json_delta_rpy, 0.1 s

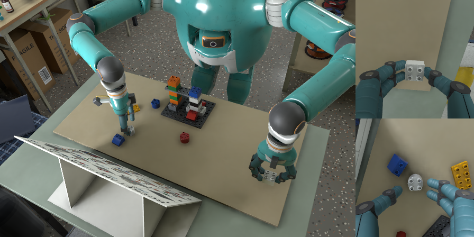R 558 -148 54, 0 0 -100, -90 -44 0, 43, tips 0 -31 145, 12 30 146, -12 29 146. L 607 324 72, 0 0 -100, 3 100 0, 27, tips 0 22 145, 12 -22 146, -12 -22 147. Base. Camera 1056 305 784, -59 -31 -75, -38 92 -8

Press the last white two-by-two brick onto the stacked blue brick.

{"left": {"position": {"x": -7.6, "y": -10.7, "z": 3.6}, "rotation": {"roll": -0.1, "pitch": 0.3, "yaw": -0.5}, "grip": 0.09}}
